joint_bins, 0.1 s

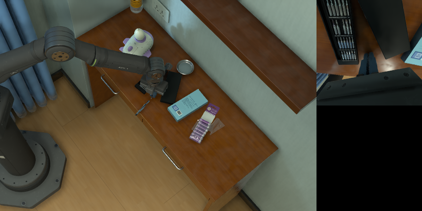R joints 77 70 48 0 63 -56, 188 -705 12, 0 0 -100, -36 -93 0, 4. Camera -712 -754 1701, 45 1 -89, 11 -99 4

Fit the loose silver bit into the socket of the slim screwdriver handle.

129 126 132 131 124 132 14
